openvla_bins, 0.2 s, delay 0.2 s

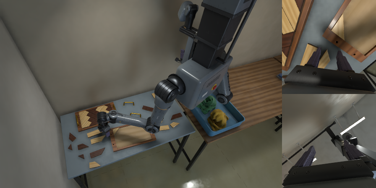R 343 -347 1319, -18 -68 -71, -69 60 -40, 94. L -277 303 1386, -3 66 75, 67 57 -47, 52. Camera 1305, 4 -66 -75

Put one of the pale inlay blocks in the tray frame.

128 128 128 128 128 128 255 110 137 120 127 147 148 141
